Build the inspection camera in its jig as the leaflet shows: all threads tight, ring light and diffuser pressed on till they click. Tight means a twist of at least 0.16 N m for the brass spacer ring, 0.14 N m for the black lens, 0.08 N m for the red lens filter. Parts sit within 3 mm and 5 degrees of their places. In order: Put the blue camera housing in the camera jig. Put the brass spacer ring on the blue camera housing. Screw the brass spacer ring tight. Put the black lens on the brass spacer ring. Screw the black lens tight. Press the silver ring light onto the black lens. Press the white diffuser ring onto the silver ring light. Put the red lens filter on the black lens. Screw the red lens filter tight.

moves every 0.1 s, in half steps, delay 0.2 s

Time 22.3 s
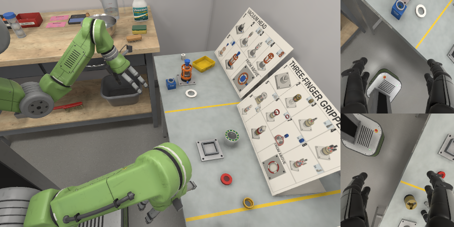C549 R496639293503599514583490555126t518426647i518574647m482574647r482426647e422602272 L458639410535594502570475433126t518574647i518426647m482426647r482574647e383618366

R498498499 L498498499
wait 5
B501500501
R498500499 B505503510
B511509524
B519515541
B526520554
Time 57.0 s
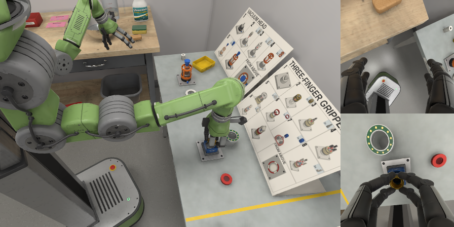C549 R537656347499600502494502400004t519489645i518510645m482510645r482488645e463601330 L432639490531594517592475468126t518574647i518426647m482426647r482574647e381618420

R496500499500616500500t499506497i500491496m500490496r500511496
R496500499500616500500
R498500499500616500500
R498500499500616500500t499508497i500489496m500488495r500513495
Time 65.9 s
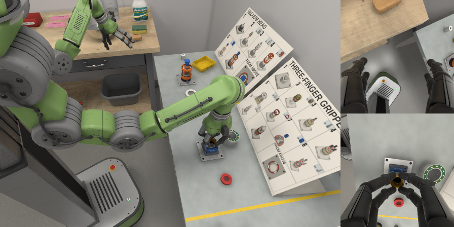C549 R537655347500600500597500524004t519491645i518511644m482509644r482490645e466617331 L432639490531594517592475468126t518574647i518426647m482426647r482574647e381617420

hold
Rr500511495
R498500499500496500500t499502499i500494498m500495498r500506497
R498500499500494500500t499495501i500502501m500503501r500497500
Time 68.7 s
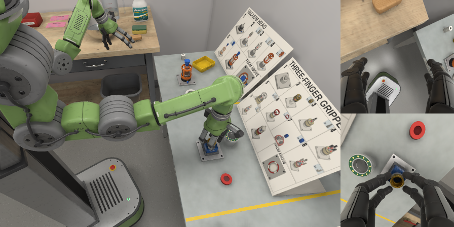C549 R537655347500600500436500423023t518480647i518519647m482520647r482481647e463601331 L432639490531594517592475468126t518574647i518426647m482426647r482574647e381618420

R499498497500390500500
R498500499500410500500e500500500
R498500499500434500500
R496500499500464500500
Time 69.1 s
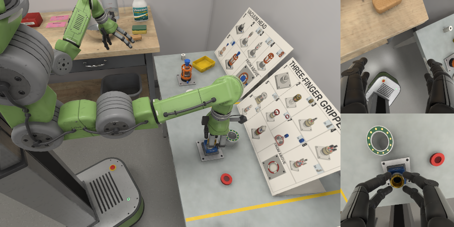C549 R537655347500600500517500401023t518480647i518519647m482520647r482481647e462598331 L432639490531594517592475468126t518574647i518426647m482426647r482574647e381618420

hold
hold
hold
R501498498t500505500i500495500m500495500r500505500
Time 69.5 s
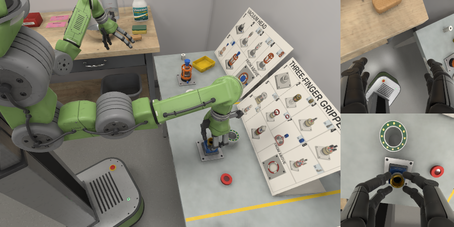C549 R537655347500600500532500405023t518480647i518519647m482520647r482481647e462598331 L432639490531594517592475468126t518574647i518426647m482426647r482574647e381618420

R501496498500502500500
R500498500500504500500t500506500i500495500m500495500r500506500
Rt500502499i500497499m500497499r500503499
R498500499500504500500t500506498i500492497m500492497r500509497
R499500497500510500500t500508496i500488495m500488495r500512495
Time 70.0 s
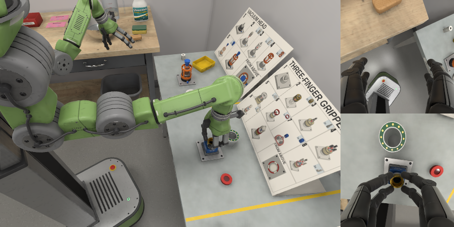C549 R537655347500600500531500405014t518485647i518515647m482516647r482485647e462598331 L432639490531594517592475468126t518574647i518426647m482426647r482574647e381618420

R499500497500528500500
R498500499500550500500
R498500499500578500500t500506498m500491497
R498500499500600500500
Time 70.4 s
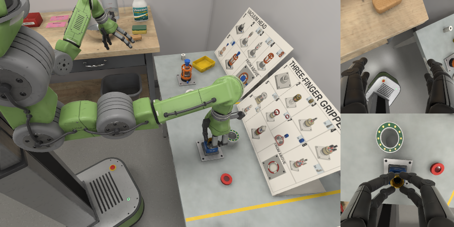C549 R537655347500600500521500402008t518488645i518512645m482512645r482488646e462598331 L432639490531594517592475468126t518574647i518426647m482426647r482574647e381618420

R498500499500610500500t500506498m500490496r500510496
R498500499500612500500t500507497i500489495m500489495r500512495
R498500499500612500500t500508497i500488495m500488495r500513494
R498500499500612500500i500487495m500488495r500513494
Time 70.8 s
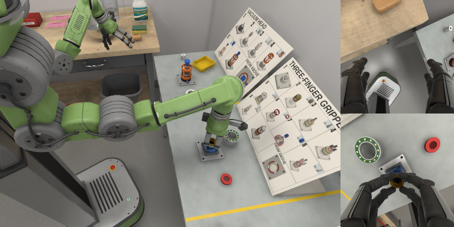C549 R537655347500600500457500410005t519489645i518511645m482511645r482489645e463602331 L432639490531594517592475468126t518574647i518426647m482426647r482574647e381618420

R498500499500612500500
R498500499500612500500
R498500499500612500500t499505498i500488495
R499500497500612500500t499504498i500490495m500490496r500512495
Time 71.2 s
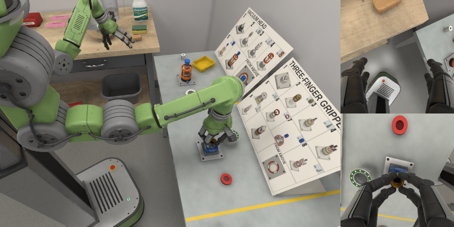C549 R537655347500600500405500470002t519492644i518510645m482510645r482489645e463606331 L432639490531594517592475468126t518574647i518426647m482426647r482574647e381618420

R499500497500612500500t499503499i500491496m500491497r500511496
R499500497500614500500t499502499m500492497r500510496
R499502497500614500500i500492496r500509496
R499502497500612500500t499502499i500493497m500493497r500508496
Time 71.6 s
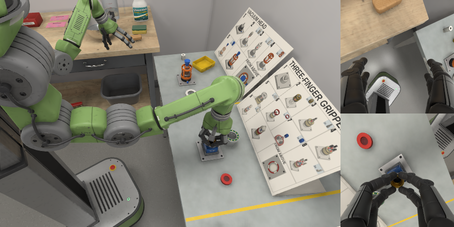C549 R537655347500600500412500548002t519492644i518510645m482510645r482489645e464610331 L432639490531594517592475468126t518574647i518426647m482426647r482574647e381618420

R499502497500612500500t499502499m500494497
R499502497500612500500m500493497
R499502497500612500500t499503499i500491496m500491497r500510496
R499502497500612500500t500505498i500489495m500489496r500512495e506508502
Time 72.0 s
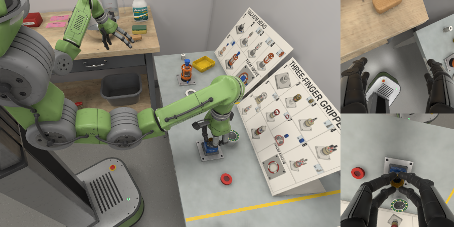C549 R537655347501600500476500597002t519492644i518510645m482510645r482489645e465614331 L432639490531594517592475468126t518574647i518426647m482426647r482574647e381618420

R499502497502612501500i500488495m500488495r500513495
R499502497502612501500e500498500 Le500502500
R497502497500612500500t499504498i500489495m500490495r500512495
R496502499500608500500i500490495m500491496r500511495
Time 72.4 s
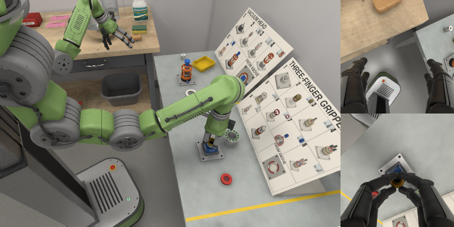C549 R537655347500600500554500584002t519492644i518510645m482510645r482489645e466617331 L432639490531594517592475468126t518574647i518426647m482426647r482574647e381618420

R496502499500590500500t499502499i500492496m500492497r500509496
R496502499502566501500t499501499m500493497
R496502499500536500500m500492497
Rt499502499i500491496m500491496r500510496
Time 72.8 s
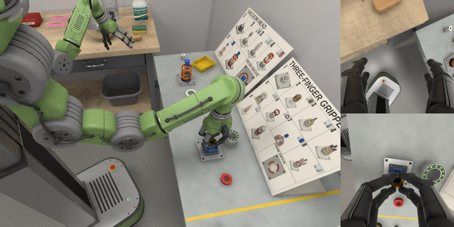C549 R537655347500600500597500524001t519493644i518510645m482510645r482490645e466618332 L432639490531594517592475468126t518574647i518426647m482426647r482574647e381618420

Rt500504499i500488495m500489496r500512495
Rm500488495r500513494
Rm500489495
Rt499500500i500493497m500493497r500508497
R498502499502496501500t499493502i500502500m500502500r500498500
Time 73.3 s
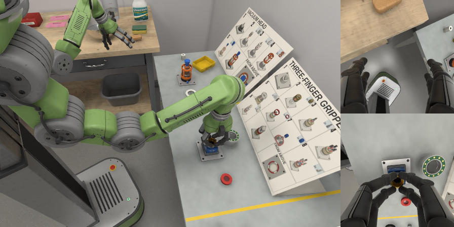C549 R537655347501600500600499508001t519493644i518510645m482510645r482490645e466618332 L432639490531594517592475468126t518574647i518426647m482426647r482574647e381618420

R498502499502494501500t499488503i500509501m500509502r500492501
R496500499499490502500t499488503i500510501m500510502r500491501
R496500499499470502500t499489502i500510501m500511502r500491501
R500498500500446500500t500495501i500507501m500507501r500495501
R500498500501418498500t500499500i500502500m500502500r500499500
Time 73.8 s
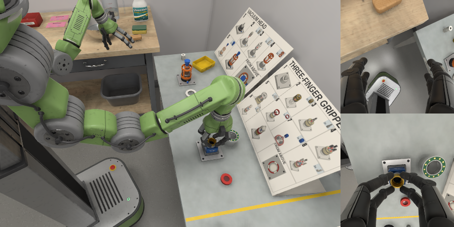C549 R537655347500600500599500511016t518484646i518516646m482515646r482484646e466618332 L432639490531594517592475468126t518574647i518426647m482426647r482574647e381618420

R498498499501394498500t500501500i500499500m500499500
R496498499500384500500t500502500i500498500
R499498497500382500500
R499498497500380500500
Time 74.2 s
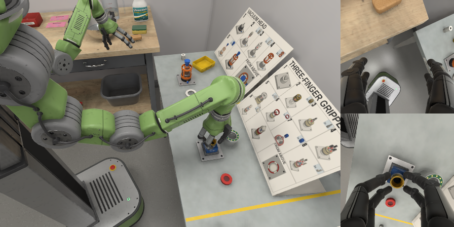C549 R537655347500600500578500562026t518479647i518521646m482521647r482480647e465616331 L432639490531594517592475468126t518574647i518426647m482426647r482574647e381618420

R498500499500382500500
R498498499500382500500
R498498499500380500500
R498498499498380499500
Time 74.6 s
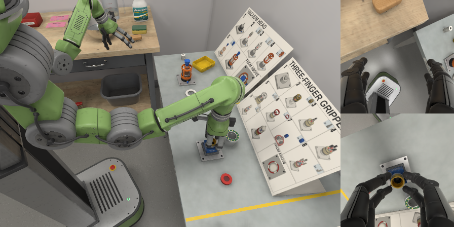C549 R537655347500600500504500600023t518481647i518520646m482520647r482480646e465613331 L432639490531594517592475468126t518574647i518426647m482426647r482574647e381618420

R498498499501382498500
R498498499500382500500
R498498499500382500500
R498500499500382500500
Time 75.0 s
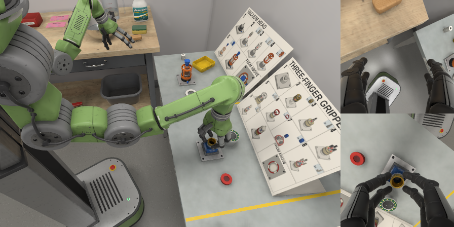C549 R537655347500600500426500567023t518481647i518520646m482520647r482480646e464609331 L432639490531594517592475468126t518574647i518426647m482426647r482574647e381618420

R498500499501382498500
R498498499501380498500
R498498499500380500500
R498498499500380500500
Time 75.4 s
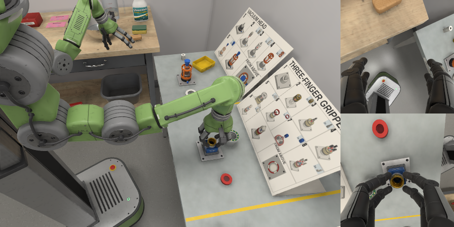C549 R537655347500600500401500488023t518481647i518520646m482520647r482480646e463606331 L432639490531594517592475468126t518574647i518426647m482426647r482574647e381618420

R499498497500382500500
R498498499500382500500
R498498499501384498500
R498500499501404498500e496474499 Le502502501
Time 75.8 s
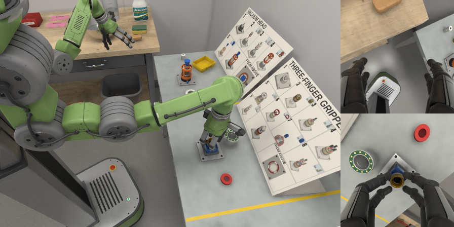C549 R537655347500600500445500416023t518481647i518520646m482520647r482480646e463602331 L432639490531594517592475468126t518574647i518426647m482426647r482574647e381618420

R499498497500432500500
R498498499500462500500
hold
hold
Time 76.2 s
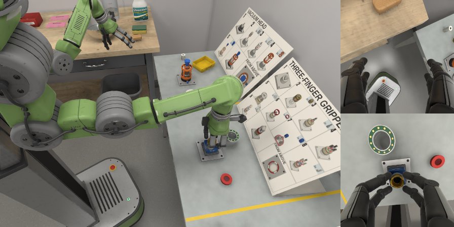C549 R537655347500600500511500401023t518481647i518520646m482520647r482480646e462597331 L432639490531594517592475468126t518574647i518426647m482426647r482574647e381618420

hold
R499498497500502500500t500504500i500498500m500497500r500503500
Rt500506500i500495500m500495500r500505500
R498498499500504500500m500495500
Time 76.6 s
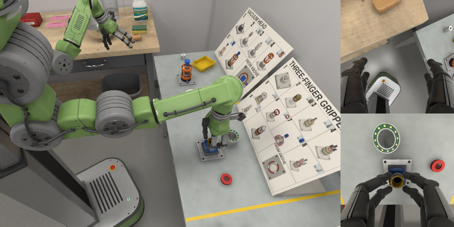C549 R537655347500600500517500401023t518481647i518520646m482520647r482480646e462597331 L432639490531594517592475468126t518574647i518426647m482426647r482574647e381618420

R498500499t500504500i500495500m500495500r500505500
R498500499500506500500t500502500i500499500m500499500r500501500
R499500497500512500500t500505498i500495498m500494498r500505498
R499500497500530500500t500507497i500492497m500491496r500508497
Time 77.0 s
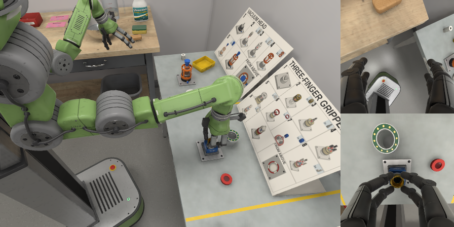C549 R537655347500600500515500401013t518486647i518515647m482515647r482485647e462597331 L432639490531594517592475468126t518574647i518426647m482426647r482574647e381618420

R497500497500552500500t500508496i500491496m500489495r500509496
R496500499500580500500t500508497i500492497r500509497
R498500499500604500500t500507497
R498500499500616500500i500493497m500492497r500508497
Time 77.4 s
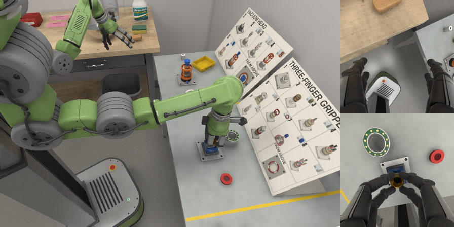C549 R537655347500600500478500403007t519488646i518511645m482511645r482489645e462599331 L432639490531594517592475468126t518574647i518426647m482426647r482574647e381618420

R499498497500618500500t500508497i500491496m500490496r500509496
R498500499500618500500t500509496i500490495m500489495r500511495
R498500499500620500500t499510496i500488495m500487495r500513494
R498500499500620500500
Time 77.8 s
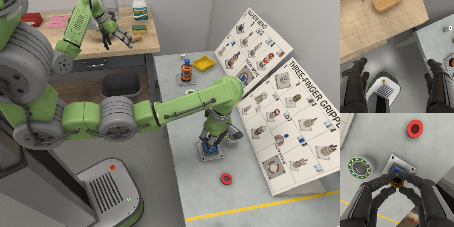C549 R537655347500600500418500443005t519490646i518511645m482511645r482489645e463602331 L432639490531594517592475468126t518574647i518426647m482426647r482574647e381618420

R499500497500618500500
R499500497500618500500
R499500497500618500500
R498500499500618500500
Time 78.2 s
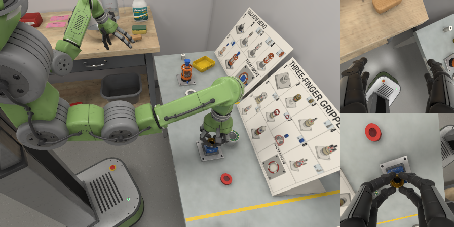C549 R537655347500600500407500536004t519490645i518510645m482510645r482490645e463608331 L432639490531594517592475468126t518574647i518426647m482426647r482574647e381618420

R498500499500620500500
R498500499500620500500
R499500497499618502500
R499500497499618502500
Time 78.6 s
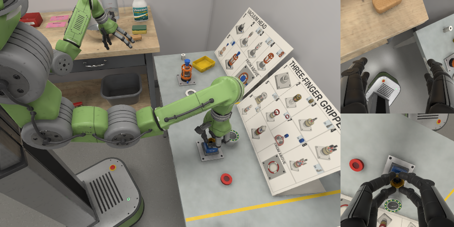C549 R537655347501600500457500590004t519490645i518510645m482510645r482490645e464611331 L432639490531594517592475468126t518574647i518426647m482426647r482574647e381618420

R498500499500618500500
R498500499500618500500
R498500499500614500500
R499500497500596500500
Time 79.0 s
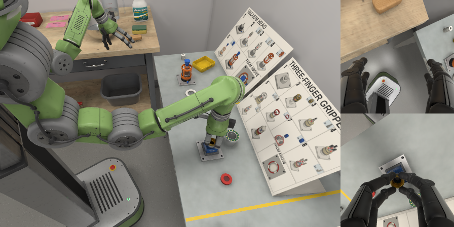C549 R537655347500600500540500592004t519491645i518510645m482510645r482490645e465614331 L432639490531594517592475468126t518574647i518426647m482426647r482574647e381618420

R499500497500570500500
R499500497500538500500t499507497i500491496m500490496r500510496
Rt499509496i500489495m500488495r500511495
Ri500488495m500487495r500512495
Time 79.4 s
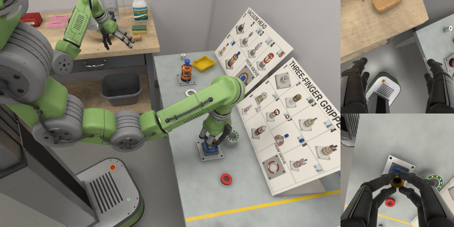C549 R537655347500600500586500552004t519490646i518510645m482510645r482490645e466617332 L432639490531594517592475468126t518574647i518426647m482426647r482574647e381618420

hold
R498500499500502500500
R498500499500512500500
R498500499500518500500
R499500497500514500500i500489495m500488495r500511495
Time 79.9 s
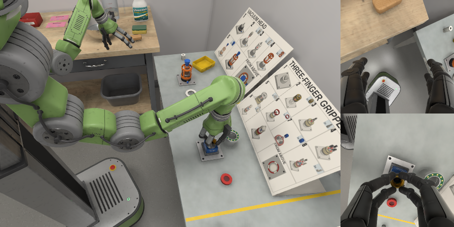C549 R537655347500600500587500550004t519490646i518510645m482510645r482490645e466617332 L432639490531594517592475468126t518574647i518426647m482426647r482574647e381618420

hold
Rt500508496i500490496m500489495r500510496
hold
R499500497502504501500
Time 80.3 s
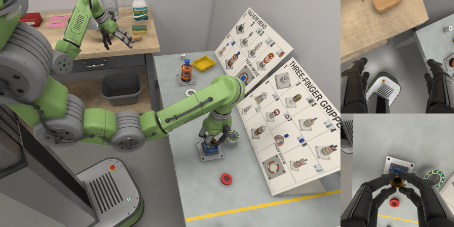C549 R537655347500600499590500543004t519490646i518510645m482511645r482490645e466618332 L432639490531594517592475468126t518574647i518426647m482426647r482574647e381618420

R499500497502508501500
R498500499500512500500t499508497i500488495m500487495r500512495
hold
R496500499500506500500
